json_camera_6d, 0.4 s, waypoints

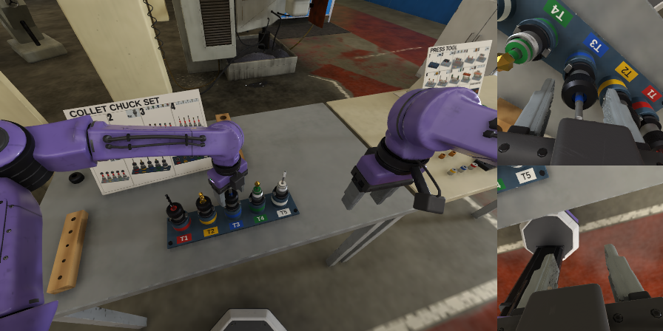R 247 72 427, 0 66 75, 98 -15 13, 59. L -52 83 579, 0 66 75, -72 52 -46, 61. Base. Head 0 49. Camera 1472, 0 -66 -75
{"right": {"position": [0.247, 0.072, 0.427], "rotation": [-0.193, -0.741, 0.644, 0.981, -0.146, 0.126], "gripper": 0.059}, "left": {"position": [-0.052, 0.083, 0.579], "rotation": [0.694, 0.540, -0.475, -0.720, 0.522, -0.458], "gripper": 0.061}, "base": [0.000, 0.000, 0.000], "head": [-0.001, 0.849]}

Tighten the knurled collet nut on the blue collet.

{"right": {"position": [0.247, 0.072, 0.427], "rotation": [-0.194, -0.741, 0.643, 0.981, -0.147, 0.127], "gripper": 0.059}, "left": {"position": [-0.052, 0.083, 0.579], "rotation": [0.917, 0.299, -0.263, -0.398, 0.689, -0.606], "gripper": 0.061}, "base": [0.000, 0.000, 0.000], "head": [-0.002, 0.849]}
